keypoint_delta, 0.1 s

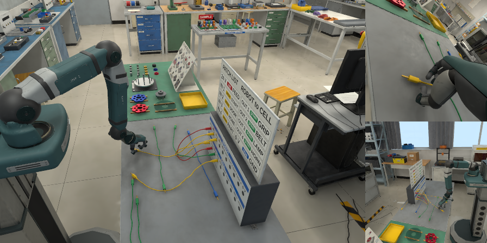R -223 871 936, -1 100 1, 67 0 75, 12, tips 17 28 106, 17 66 108, 6 43 74. Base. Camera 889, 1 58 81, 100 -1 0

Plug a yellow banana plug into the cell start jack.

R489512512499500494503500503t500500501i500500500m500500500 B500500500
